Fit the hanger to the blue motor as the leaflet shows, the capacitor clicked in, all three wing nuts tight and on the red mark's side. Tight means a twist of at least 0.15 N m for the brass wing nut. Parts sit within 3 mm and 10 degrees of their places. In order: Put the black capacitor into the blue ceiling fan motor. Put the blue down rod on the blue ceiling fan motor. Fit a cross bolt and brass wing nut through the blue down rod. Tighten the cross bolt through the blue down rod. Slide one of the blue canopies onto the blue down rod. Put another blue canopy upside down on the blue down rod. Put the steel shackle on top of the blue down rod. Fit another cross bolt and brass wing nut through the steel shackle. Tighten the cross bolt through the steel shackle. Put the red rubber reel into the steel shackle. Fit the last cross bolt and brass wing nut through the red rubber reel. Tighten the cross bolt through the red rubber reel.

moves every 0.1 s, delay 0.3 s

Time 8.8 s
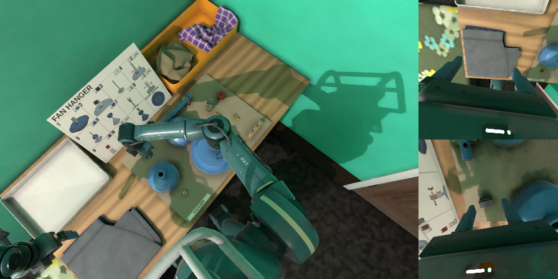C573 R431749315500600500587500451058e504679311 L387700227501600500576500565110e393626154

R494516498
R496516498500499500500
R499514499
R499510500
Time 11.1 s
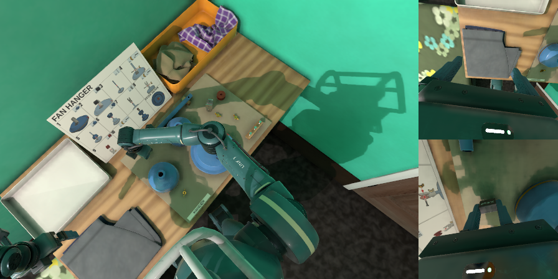C573 R428755315500600500589500454035e501683308 L387700227501600500576500565110e393626154

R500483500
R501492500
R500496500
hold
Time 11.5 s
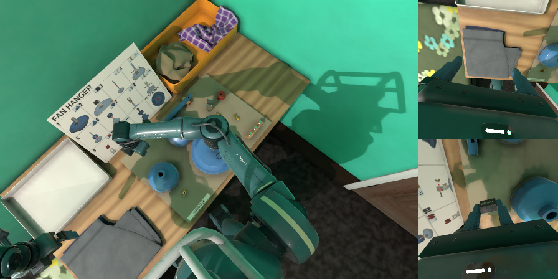C573 R428743315500600500589500453035e502677311 L387700227501600500576500565110e393626154

hold
hold
B499498498
B497495493
B496493489
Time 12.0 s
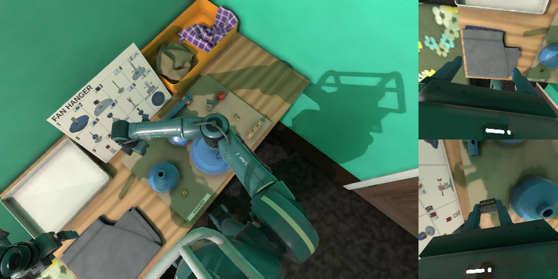C573 R428741315500600500589500453034e502675311 L387700227501600500576500565110e393626154

B497494491
hold
hold
hold
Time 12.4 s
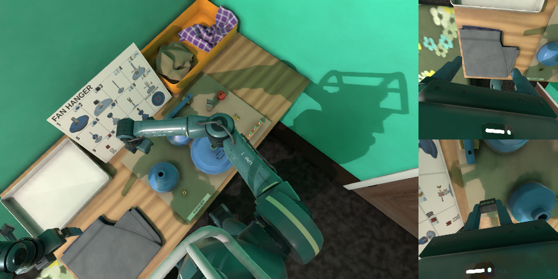C573 R433741317500600500588500452034e506675312 L390700230501600500577500564110e394626156

hold
hold
R503493500500497500500
R506484499500494500500
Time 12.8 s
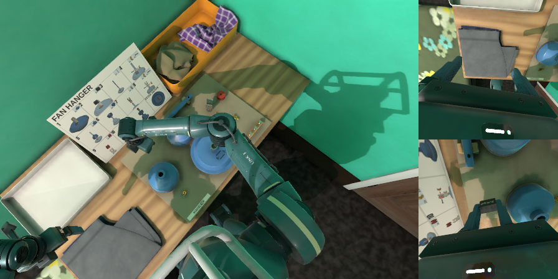C573 R434741317500600500587500451034e508675312 L390700230501600500577500564110e394626157

R513471499500489500500
R521462499500484500500
R528457498500481500500
R534458497500480499500
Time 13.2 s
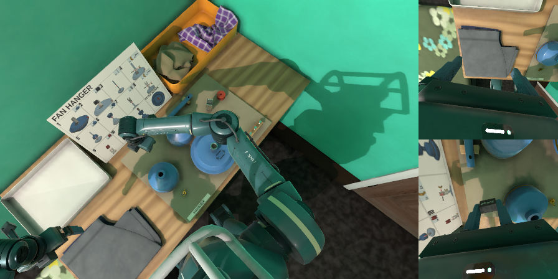C573 R435738317500600500589500455034e509674313 L390700230501600500577500564110e394626157

R539462497500480499500
R543465497500480499500
R546470496499480499500
R548473496499480499500
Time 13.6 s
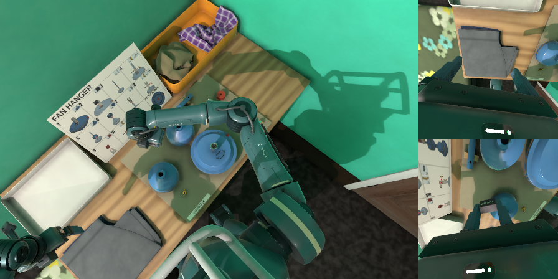C573 R448720316499600500599501483034e520666320 L390700230501600500577500564110e394626157

R551480496500480499500
R552486496500480499500
R555494496500480499500
R555501496499480499500
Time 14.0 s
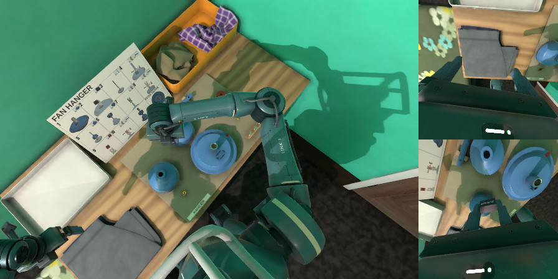C573 R467707314499600500599501512034e538660324 L390700230501600500577500564110e394626157

R553512495499480499500
R549522496500480499500
R543533497500480500500
R536540497499480500500
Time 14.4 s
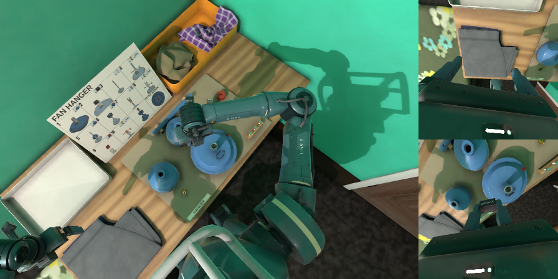C573 R489705312500600500592500539034e560660324 L390700230501600500577500564110e394626157

R527545497499480499500
R519546498500482499500
R511539499501487500500
R505527499500493501500e503502498
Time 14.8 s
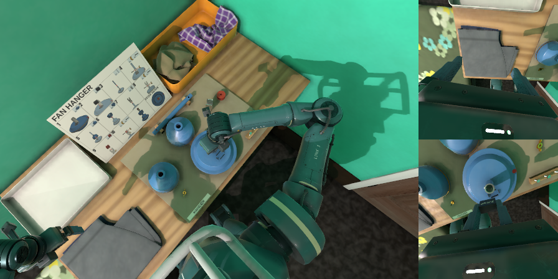C573 R506720311500600500577500564034e579665319 L390700230501600500577500564110e394626157

R501518500e499500500
R500513501500500500500e499504500
R500507500e499504500
R500503500
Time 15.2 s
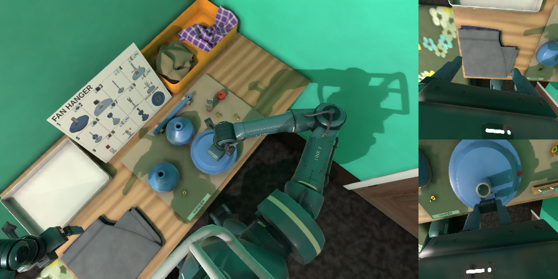C573 R510735310500600500565500576034e584668317 L390700230501600500577500564110e394626157

R500501500
hold
R500500500
hold
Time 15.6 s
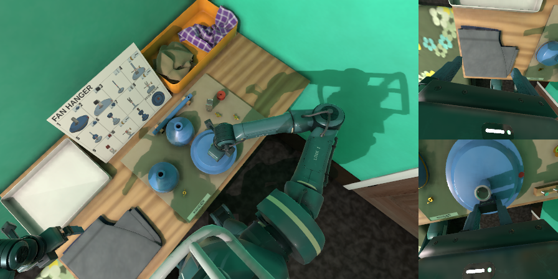C573 R510737310500600500565500576034e583669317 L390700230501600500577500564110e394626157

hold
R500503500
R500506500501500499500
R500508500
R499507500
R500506500
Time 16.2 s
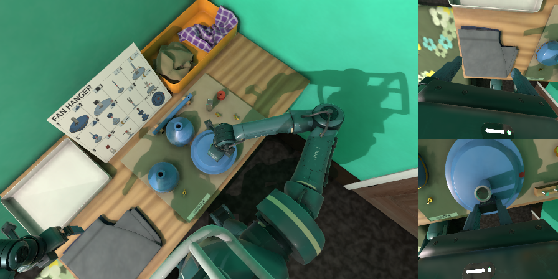C573 R510738310500600500565500576034e583670317 L390700230501600500577500564110e394626157

R500506500
R500507500
R500507500
R500507500
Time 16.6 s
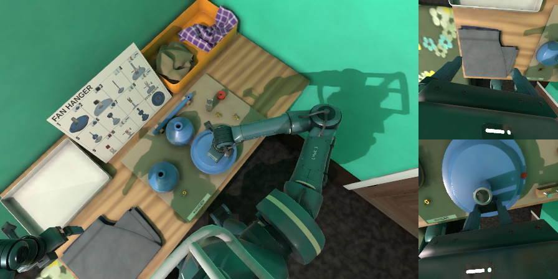C573 R510741310501600501565499576034e582671317 L390700230501600500577500564110e394626157

R500508500
hold
hold
hold
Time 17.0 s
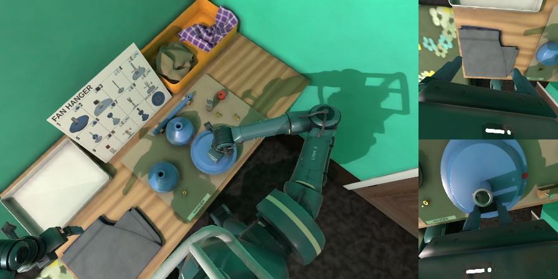C573 R510742310501600501565499576034e582671317 L390700230501600500577500564110e394626157

R500503500
R500501500
R500499500
R500497500
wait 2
R500497500500499500514
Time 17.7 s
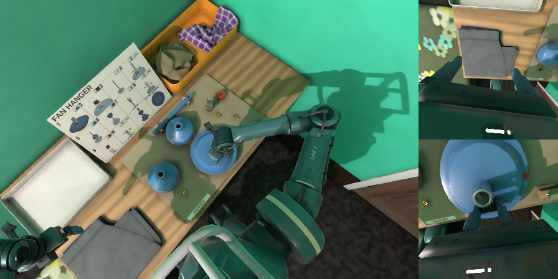C573 R510743310501600500565499576034e582671317 L390700230501600500577500564110e394626157

R500497500500499500509
R500497500500500500500
hold
R500498500500500500504
R500495500
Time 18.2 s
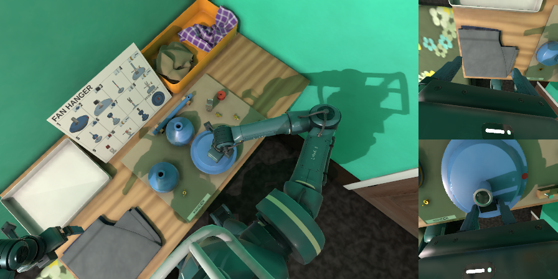C573 R510742310501600500565499576044e582671317 L390700230501600500577500564110e394626157

R500488500500500500507
R500480500
R500472500
R500469500
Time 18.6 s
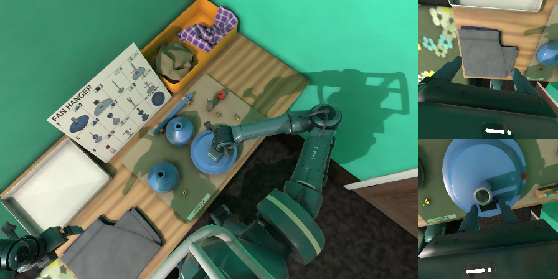C573 R510740310501600500565499576052e582671317 L390700230501600500577500564110e394626157

R500474500500504499500
R500487500500510499500
R500497500500521500500
R500501500500534500500
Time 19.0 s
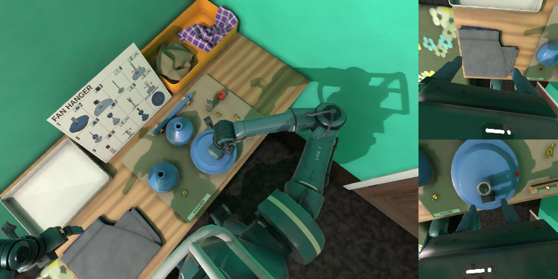C573 R510729310501600500565499576054e584668317 L390700230501600500577500564110e394626157

R500500500500544500500e501499500
R500500500500549500500
R500500500500552500500
R500501500500553500500
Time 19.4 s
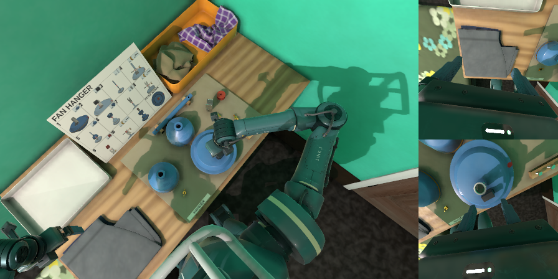C573 R510727310501600500588499547054e584667317 L390700230501600500577500564110e394626157

R500500500501552500500e500497501
R500500500501552500500
R500499500500552500500
R500500500500552500500
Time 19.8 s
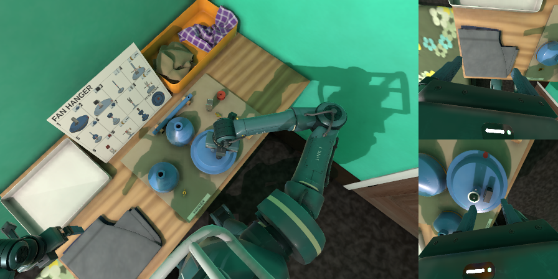C573 R510727310501600500597499474054e583667317 L390700230501600500577500564110e394626158

R500501500501552500500
R500500500501552500500
R500500500500552500500
R500500500500553501500
